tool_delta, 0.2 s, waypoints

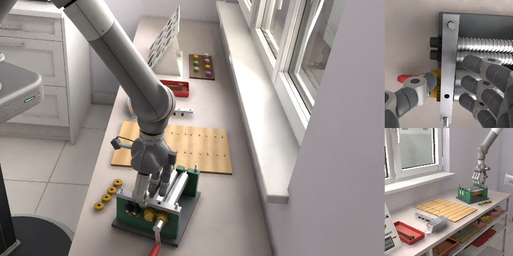R -43 712 768, -1 100 0, 29 0 96, 33, tips 0 -29 176, 30 27 178, 0 27 178, -30 27 178. Base. Camera 858, 6 54 84, 99 -10 0

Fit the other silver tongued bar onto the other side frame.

R501515475500499498501t500499500i500500500m500500500r500500500 B500500500
